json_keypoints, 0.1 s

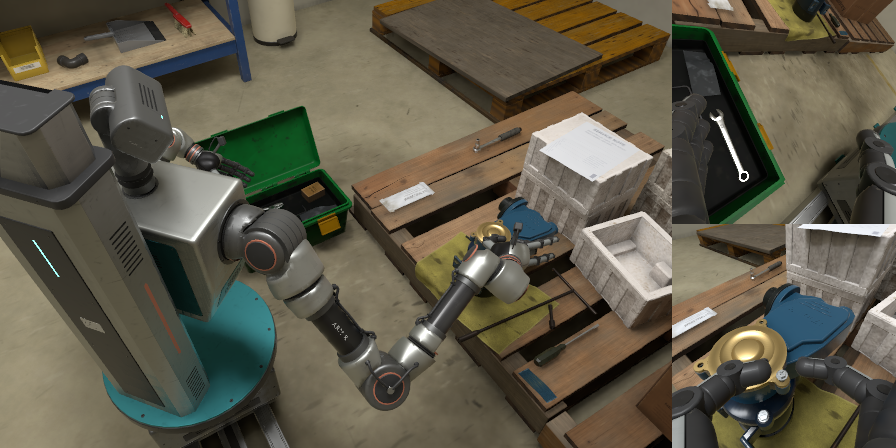R 476 -701 385, 92 2 -38, 4 -100 5, 19, tips 0 -19 129, 23 103 129, 0 17 131, -23 102 129. L 487 98 338, -3 -86 -51, -87 -23 43, 126, tips 0 76 145, 23 -74 147, 0 -74 147, -23 -74 147. Base. Camera -503 -642 1399, 63 27 -72, 35 -93 -4
{"right": {"points": [365.5, -703.5, 430.5, 475.6, -681.7, 383.7, 477.2, -720.4, 385.5], "thumb": [0.0, -19.4, 128.8], "index": [23.0, 102.7, 129.0], "middle": [0.0, 17.1, 130.7], "ring": [-23.0, 102.1, 129.3]}, "left": {"points": [490.4, 200.9, 399.5, 423.8, 80.7, 370.0, 551.0, 114.6, 306.6], "thumb": [0.0, 75.7, 144.9], "index": [23.0, -74.1, 146.5], "middle": [0.0, -74.1, 146.5], "ring": [-23.0, -74.1, 146.5]}, "base": [0.0, 0.0, 0.000]}

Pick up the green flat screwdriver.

{"right": {"points": [365.8, -703.5, 430.3, 475.8, -681.8, 383.5, 477.4, -720.3, 385.3], "thumb": [0.0, -19.1, 128.6], "index": [23.0, 101.7, 129.4], "middle": [0.0, 16.9, 130.6], "ring": [-23.0, 102.1, 129.2]}, "left": {"points": [490.4, 200.9, 399.5, 423.8, 80.7, 370.1, 551.0, 114.6, 306.7]}, "base": [-0.1, -0.1, 0.000]}
